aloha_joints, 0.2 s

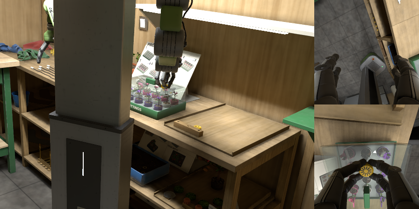R joints -17 -11 56 63 129 137 -14, 480 -75 980, 0 0 -100, -94 35 0, 3, tips 20 -7 145, 18 11 145, -18 13 145, -18 -15 146. L joints 46 -29 81 63 114 155 -163, 333 461 1059, 0 0 -100, 64 -77 0, 126, tips 18 74 147, 18 -74 147, -18 -74 147, -18 74 147. Torso joints 847. Base. Camera -1144 -560 1473, 90 29 -33, 33 -94 8
[0.810, -0.511, 1.421, 1.106, 1.984, 2.712, -2.842, 1.00, 0.018, 0.074, 0.147, 0.018, -0.074, 0.147, -0.018, -0.074, 0.147, -0.018, 0.074, 0.147, -0.294, -0.187, 0.969, 1.096, 2.246, 2.383, -0.246, 0.02, 0.020, -0.007, 0.145, 0.018, 0.011, 0.145, -0.018, 0.013, 0.145, -0.018, -0.015, 0.146, 0.847, 0.000, 0.000, 0.000]

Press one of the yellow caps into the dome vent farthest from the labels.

[0.808, -0.509, 1.420, 1.105, 1.984, 2.711, -2.841, 1.00, 0.018, 0.074, 0.147, 0.018, -0.074, 0.147, -0.018, -0.074, 0.147, -0.018, 0.074, 0.147, -0.292, -0.181, 0.958, 1.090, 2.251, 2.376, -0.243, 0.00, 0.018, 0.005, 0.138, 0.018, -0.011, 0.133, -0.018, -0.010, 0.134, -0.018, 0.010, 0.135, 0.847, 0.000, 0.000, 0.000]
